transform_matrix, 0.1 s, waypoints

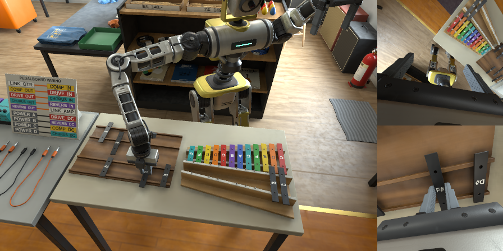R 346 -513 27, 0 0 -100, 47 88 0, 21. L 385 122 537, 0 0 -100, 0 -100 0, 110. Base. Camera 944 -542 852, -67 24 -70, 34 94 0
right matrix: -0.880 0.474 0.002 0.346 0.474 0.880 0.001 -0.513 -0.002 0.002 -1.000 0.027; gripper: 0.021
left matrix: 1.000 0.001 0.000 0.385 0.001 -1.000 0.000 0.122 0.000 0.000 -1.000 0.537; gripper: 0.110
base: 0.000 0.000 0.000

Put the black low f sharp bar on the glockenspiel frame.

right matrix: -0.880 0.475 0.004 0.353 0.475 0.880 0.001 -0.499 -0.004 0.003 -1.000 0.086; gripper: 0.000
left matrix: 1.000 0.001 0.000 0.385 0.001 -1.000 -0.001 0.121 0.000 0.001 -1.000 0.538
base: 0.000 0.000 -0.001
